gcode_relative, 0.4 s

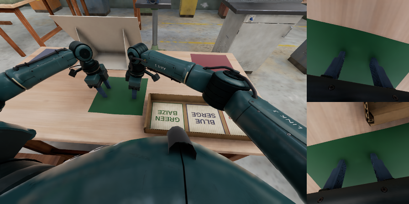R 478 171 17, -1 17 -98, -100 -10 0, 52. L 461 316 17, 1 -14 -99, 99 11 0, 52. Base. Head 10 52. Camera 103 13 443, 61 11 -79, 17 -98 0

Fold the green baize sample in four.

T1 G91 G1 X-0.9 Y0.1 Z-5.4 A0.0 B0.0 C0.5 S52.2
T2 G91 G1 X1.4 Y-0.2 Z-5.4 A-0.2 B-0.2 C-0.2 S52.2
